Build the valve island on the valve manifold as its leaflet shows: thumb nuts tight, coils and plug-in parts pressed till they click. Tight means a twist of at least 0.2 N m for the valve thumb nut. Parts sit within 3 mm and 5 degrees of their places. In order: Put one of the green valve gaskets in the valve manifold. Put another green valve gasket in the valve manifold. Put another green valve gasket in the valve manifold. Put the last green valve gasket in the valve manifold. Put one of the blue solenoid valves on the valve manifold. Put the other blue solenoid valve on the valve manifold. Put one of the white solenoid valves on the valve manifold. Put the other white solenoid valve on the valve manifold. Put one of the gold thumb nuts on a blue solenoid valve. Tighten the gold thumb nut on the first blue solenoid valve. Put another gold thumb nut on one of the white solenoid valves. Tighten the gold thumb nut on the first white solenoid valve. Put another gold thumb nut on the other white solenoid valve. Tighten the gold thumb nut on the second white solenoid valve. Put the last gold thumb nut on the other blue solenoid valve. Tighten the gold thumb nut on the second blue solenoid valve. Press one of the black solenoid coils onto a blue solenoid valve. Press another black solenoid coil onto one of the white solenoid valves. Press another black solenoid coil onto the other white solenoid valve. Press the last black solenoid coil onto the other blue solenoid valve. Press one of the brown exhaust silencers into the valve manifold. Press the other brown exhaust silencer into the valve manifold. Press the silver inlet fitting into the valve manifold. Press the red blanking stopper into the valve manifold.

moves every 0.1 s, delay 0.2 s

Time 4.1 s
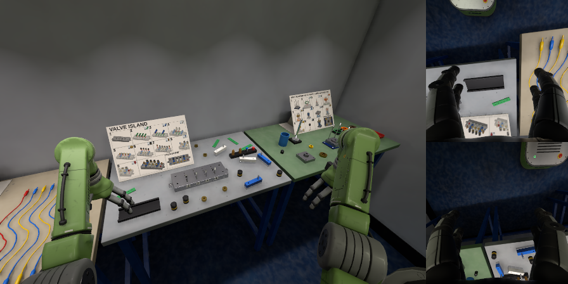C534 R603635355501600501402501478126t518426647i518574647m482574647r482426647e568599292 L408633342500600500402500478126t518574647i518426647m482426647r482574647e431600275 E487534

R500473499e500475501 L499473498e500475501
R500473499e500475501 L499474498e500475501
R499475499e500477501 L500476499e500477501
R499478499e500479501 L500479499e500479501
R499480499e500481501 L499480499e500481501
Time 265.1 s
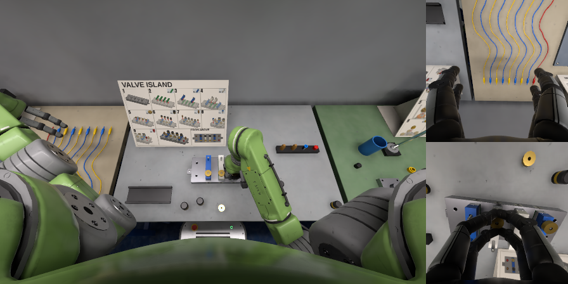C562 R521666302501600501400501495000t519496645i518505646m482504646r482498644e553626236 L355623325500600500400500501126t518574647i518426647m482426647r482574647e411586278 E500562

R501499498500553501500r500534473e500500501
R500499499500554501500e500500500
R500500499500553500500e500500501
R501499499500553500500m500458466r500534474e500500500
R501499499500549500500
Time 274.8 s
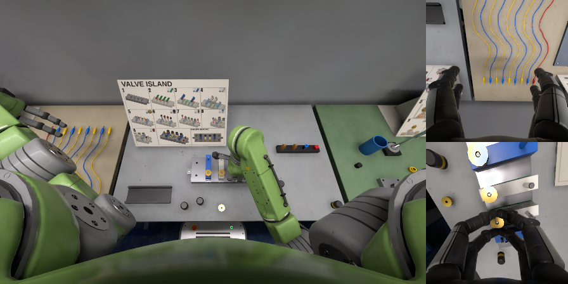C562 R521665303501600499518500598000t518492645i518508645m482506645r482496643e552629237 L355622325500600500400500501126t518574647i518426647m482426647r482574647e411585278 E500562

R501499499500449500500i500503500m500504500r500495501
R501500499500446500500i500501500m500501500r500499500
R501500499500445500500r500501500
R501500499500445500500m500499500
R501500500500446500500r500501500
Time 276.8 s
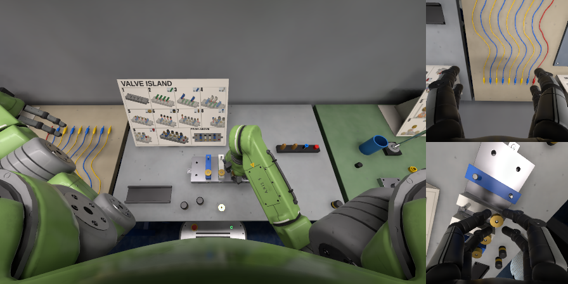C562 R521664303499600500558501419018t518483647i518517646m482516646r482483647e554611234 L355621325500600500400500501126t518574647i518426647m482426647r482574647e411585278 E500562

R501500499500446500500
R501500499500446500500
R501500499500445500500
R501501499500445500500
R501502499500449500500
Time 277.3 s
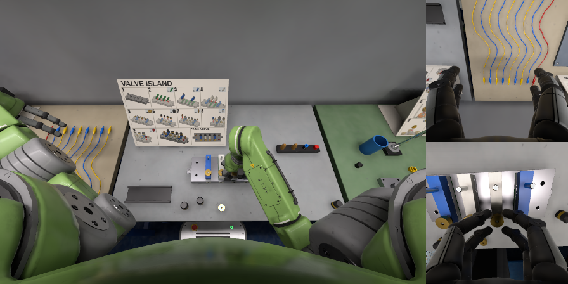C562 R521664303499600499600501509018t518483647i518517646m482516646r482483647e554611234 L355621325500600500400500501126t518574647i518426647m482426647r482574647e411585278 E500562

R501502499500457500500
R501501499500470501500
R501500499500486501500
R501500499500497500500
hold
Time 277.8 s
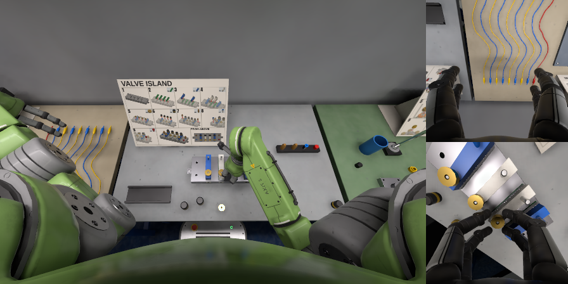C562 R520665303500600499566501575018t518483647i518517646m482516646r482483647e554611233 L355621325500600500400500501126t518574647i518426647m482426647r482574647e411585278 E500562

hold
Rt500506500i500495500m500495500r500505500
hold
Rt500506500i500495500m500495500r500505500
Rt500506500i500495500m500495500r500506500
Rt500505500i500495500m500495500r500506500
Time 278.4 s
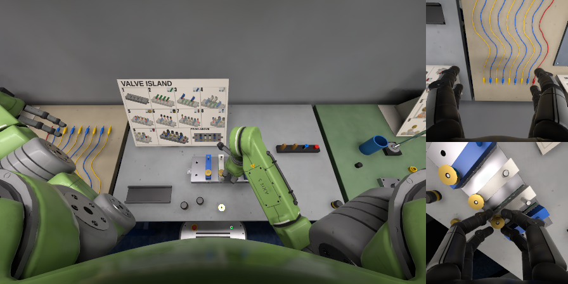C562 R520665303500600499565501576010t518488647i518514647m482513647r482486647e554611234 L355621325500600500400500501126t518574647i518426647m482426647r482574647e411585278 E500562

Rt500505500i500495500m500495500r500506500
R501500499500501500500i500500499m500495500r500505500
R501500499500504500500t500510495i500486493m500486493r500514493
R502500499500512500500t500519490i500473486m500474486r500526485
R501500499500523500500t500523486i500467480m500468479r500532478
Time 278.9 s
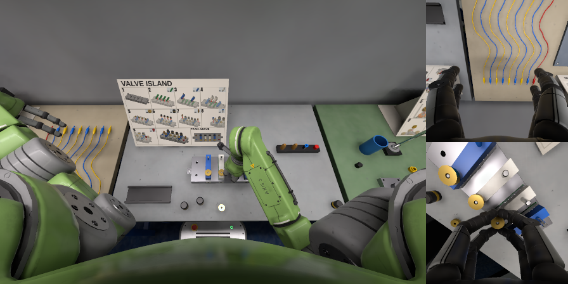C562 R520665303500600499566501575000t518494647i518509647m482508647r482493647e554611234 L355621325500600500400500501126t518574647i518426647m482426647r482574647e411585278 E500562

R501499499500534500500r500531480
R501499499500544500500
R501499499500550500500t500524485i500468479m500468478r500532478
R501499499500551500500t500526483i500464475m500464474r500535474
R501499498500551500500t500529480i500461471m500461470r500538470
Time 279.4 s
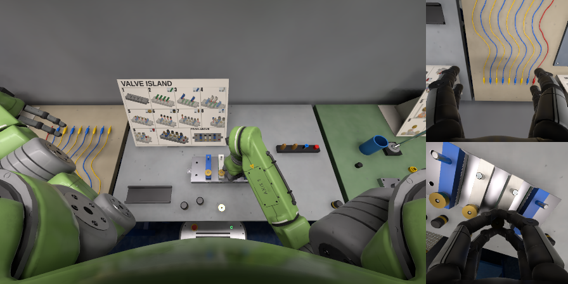C562 R521666303499600499594501534000t519496646i518506646m482505646r482496646e554614234 L355621325500600500400500501126t518574647i518426647m482426647r482574647e411585278 E500562

R501499498500551500500t499530479i500460469m500460468r500540468
R501499498500551500500
R501499498500551500500
R501499499500551500500m500460469
R501499499500551500500
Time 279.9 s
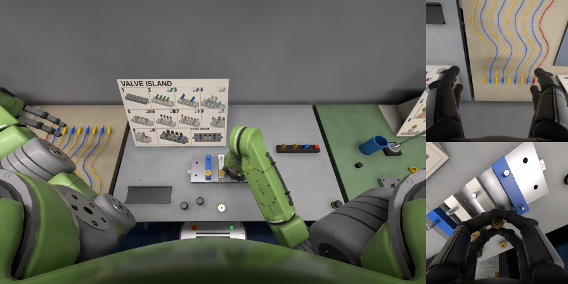C562 R521665302498600500581501441000t519496646i518506645m482505646r482496646e553620235 L355621325500600500400500501126t518574647i518426647m482426647r482574647e411585278 E500562

R501499499500551500500
R501499499500551500500
R501499498500551500500e499502502
R501499498500551500500e500499501
R501499499500552500500e500499501
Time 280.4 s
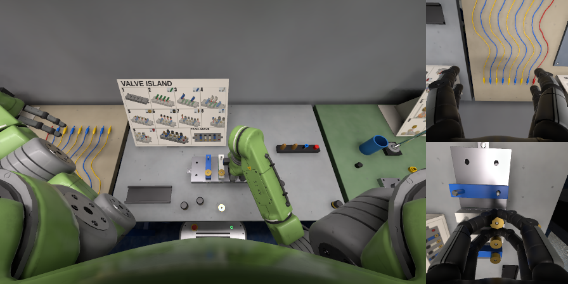C562 R521666303499600501497501400000t519496646i518506645m482505646r482496646e553626236 L355621325500600500400500501126t518574647i518426647m482426647r482574647e411585278 E500562

R501499499500551500500e499499501
R501499498500551500500e500499501
R501499499500551501500r500538469e500500501
R501500499500551501500i500462471e500500500
R502500499500551500500r500538470e500500500
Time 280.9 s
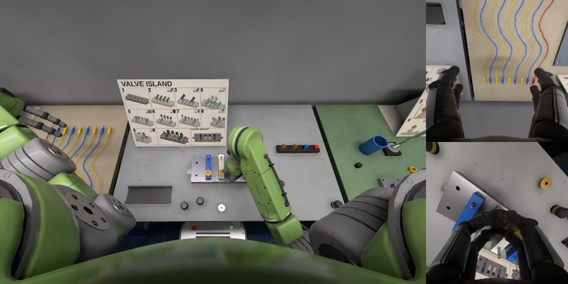C562 R521666302501600502416502446000t518497646i518504645m482504646r482498645e553626236 L355622325500600500400500501126t518574647i518426647m482426647r482574647e411585278 E500562

R502500499500548500500e500500500
R502500498500542500500e500500500
R502500498500530500500m500460468
R502500498500514500500
hold
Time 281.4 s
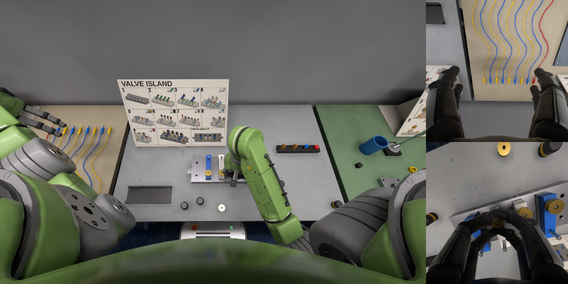C562 R521666303502600501406501533000t518497646i518504644m482506646r482497645e553626236 L356621325500600500400500501126t518574647i518426647m482426647r482574647e412585278 E500562

Rt500529479
hold
Rt500526482i500466475m500463472r500534474
R501500498500500501500t500509493i500485491m500482488r500514490
Rt500488499i500511500m500508498r500488500
Rt500481500i500521502m500518500r500478502
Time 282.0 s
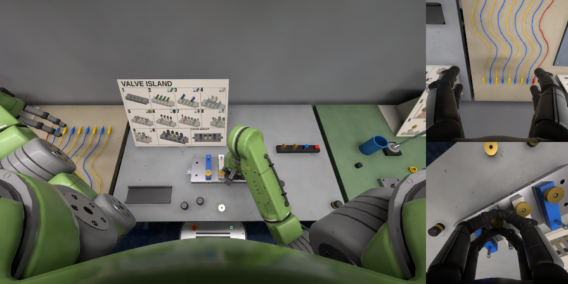C562 R521666303502600501411501545000t519495646i518504645m482506646r482497645e553627237 L355621325500600500400500501126t518574647i518426647m482426647r482574647e411585278 E500562

R501496498
R500491499499499500500i500514502r500486502
R500490501499495500500i500505501m500505501
R500491502500489500500r500498500
R500494503500479500500
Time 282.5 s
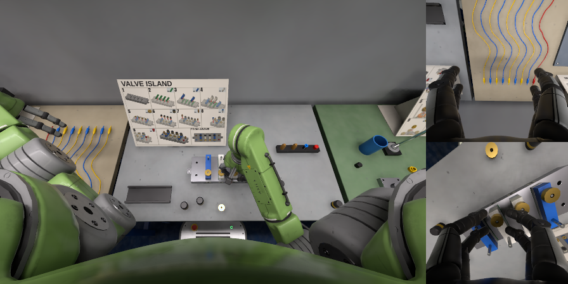C562 R520663303501600500410501544032t519476646i518524646m482524646r482476647e552626237 L355621325500600500400500501126t518574647i518426647m482426647r482574647e411585279 E500562

R499497505500468500500
R499499506500464500500
R498500505501466501500
R499502504501472501500
R500506503500481500500
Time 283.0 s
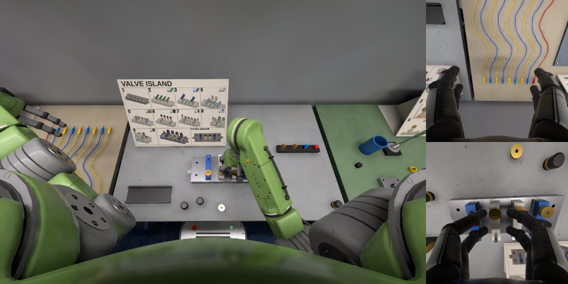C562 R519661305501600500400501495034t519476646i518525647m482525647r482475647e551621239 L355621325500600500400500501126t518574647i518426647m482426647r482574647e411585278 E500562

R500509501500490500500e500499500
R500511499e501502498
R501508499501499500500e501503498
R501503499
hold
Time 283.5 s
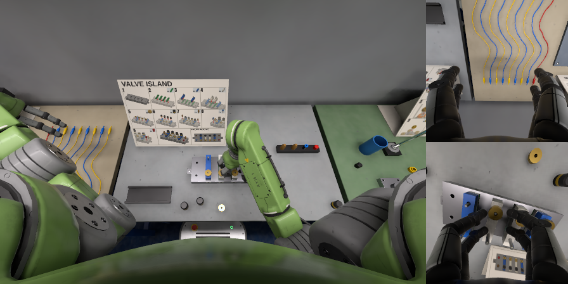C562 R519666307501600500405501470034t519476646i518525647m482525647r482475647e551621240 L355622325500600500400500501126t518574647i518426647m482426647r482574647e411585278 E500562

hold
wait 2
R502499500t500504500i500494500m500495500r500505500
R502499500500501500500
Rt500504500i500494500m500495500r500505500
Rt500504500i500494500m500495500r500505500
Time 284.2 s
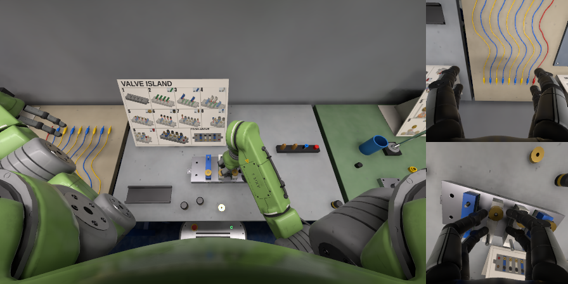C562 R519666307501600501405501470029t519478646i518522647m482523647r482477647e551621239 L355621325500600500400500501126t518574647i518426647m482426647r482574647e411585278 E500562

Rt500505500i500494500m500495500r500505500
Rt500499500i500499500m500495500r500505500
R502500499i500500499m500495500r500505500
Rm500495500r500505500
Rm500495500r500505500
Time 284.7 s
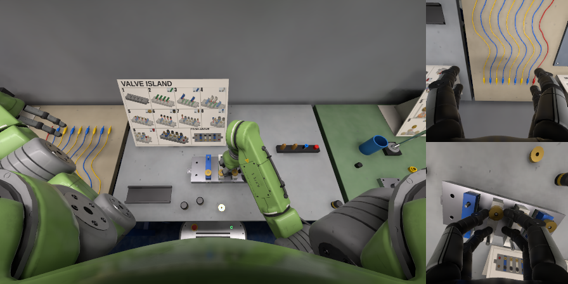C562 R519666307501600501404501471024t519479647i518519648m482515647r482484647e551621240 L355621325500600500400500501126t518574647i518426647m482426647r482574647e411585278 E500562

Rm500495500r500505500
Rm500494500r500505500
Rm500494500r500506500
Rt500505498i500491497m500493496r500507496
Rt500518493i500474488m500477486r500523486
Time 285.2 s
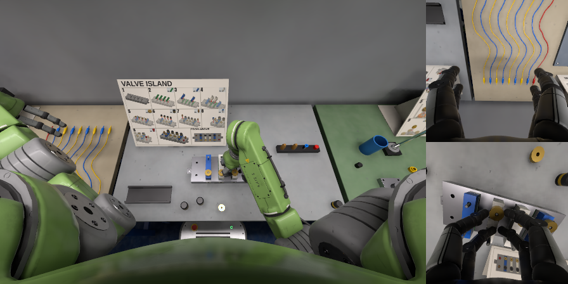C562 R519666307501600501404501471025t519479647i518520647m482508647r482492647e551621239 L355621325500600500400500501126t518574647i518426647m482426647r482574647e411585278 E500562

Rt500528487i500460477m500465474r500535474
Rt500530484i500457472m500462470r500538470
R501499499i500457473r500538471
Rm500462471
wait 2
R502499499500506500500
R503499500500513500500
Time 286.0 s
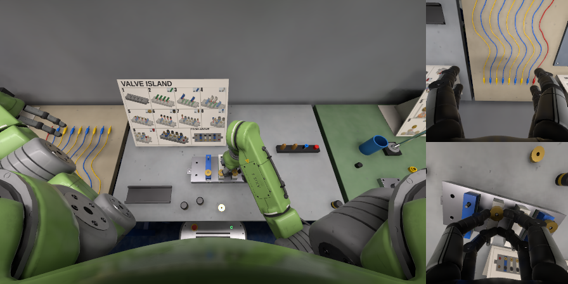C562 R519666307501600501404501471018t519483645i518517646m482504645r482495644e551621239 L355621325500600500400500501126t518574647i518426647m482426647r482574647e411585278 E500562

R503499500500516500500
R504499500500516500500
R504499499500516500500
R504499499500516500500
R504499499500516500500
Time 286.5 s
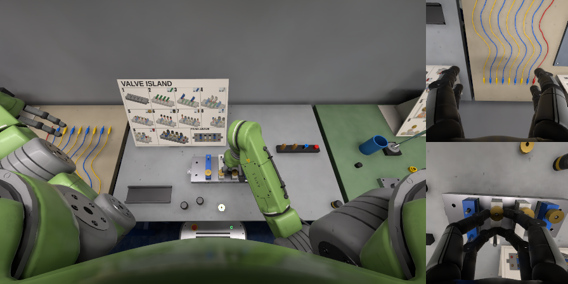C562 R520666307501600501400501495018t519483645i518517646m482504645r482495644e551622240 L355621325500600500400500501126t518574647i518426647m482426647r482574647e411585278 E500562

R504499499500515500500
R504499499500515500500
R503499499500516500500
R503499498500516500500
R504499498500516500500
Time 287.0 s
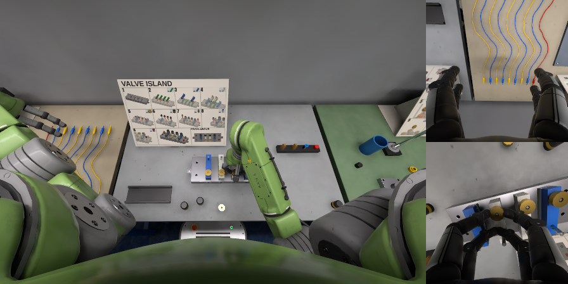C562 R522666307501600501403501524018t519483645i518517646m482504645r482495644e551624239 L355621325500600500400500501126t518574647i518426647m482426647r482574647e411585278 E500562

R503499498499516500500
R503499498499515500500
R502499499500509500500
hold
R501499499
